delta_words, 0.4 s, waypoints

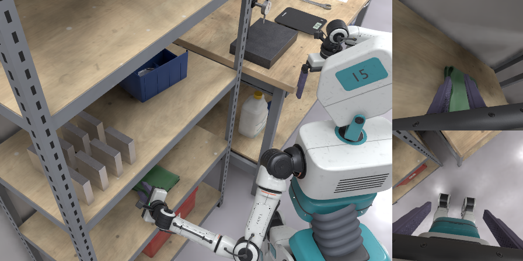R 473 953 1117, 0 100 0, 98 0 18, 128. L -175 1349 954, -41 43 80, 34 -75 57, 31. Camera 1949, 2 72 69, 100 -3 0

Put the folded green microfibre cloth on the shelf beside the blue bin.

R up 1 L right 17 up 17 away 11 tipnear 14 cw 3 tipleft 7 open 14
